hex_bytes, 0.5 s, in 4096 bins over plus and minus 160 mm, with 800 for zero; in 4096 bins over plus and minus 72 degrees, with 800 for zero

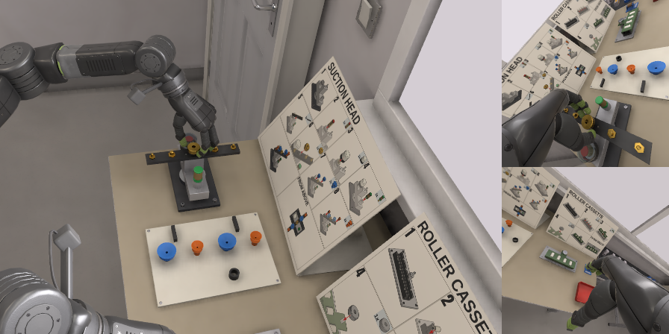R -59 661 238, 0 100 0, 100 0 7, 96, tips 15 -12 123, 21 106 124, 4 106 125, -13 107 122, -28 104 102. L -36 832 804, -1 100 0, -90 -1 43, 31, tips 15 -23 124, 24 -69 125, 6 -69 125, -10 -43 56, -22 -41 51. Base. Camera 954, 8 74 67, 99 -11 0

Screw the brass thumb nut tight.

8008078038008008000008008008008008008008008008008008008008008008008097FF80A7FF804211AAD8008008008007E78008007EC80080281986080E810863800800800
